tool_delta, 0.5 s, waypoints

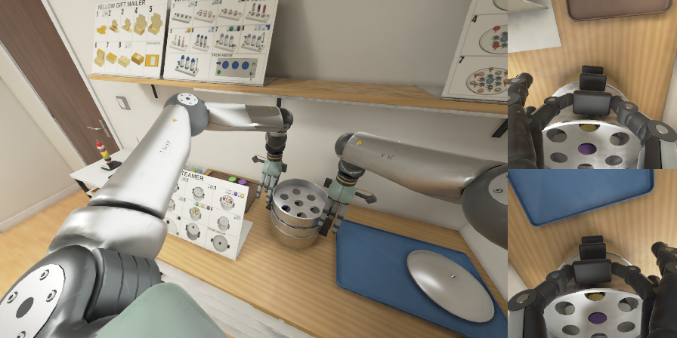R 292 494 418, -1 100 0, -54 0 -84, 42, tips 0 -31 144, 23 77 145, 0 29 146, -23 77 145. L 79 493 555, 0 100 0, 54 0 84, 42, tips 0 30 145, 23 -78 145, 0 -29 146, -23 -79 145. Base. Head 36 35. Camera 683, 0 58 81, 100 0 0

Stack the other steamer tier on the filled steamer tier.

R500501512500500500486t500521494i500500500m500468488r500500500 L498500511500500500486t500478493i500500499m500532488r500500500 B500500500 E499500
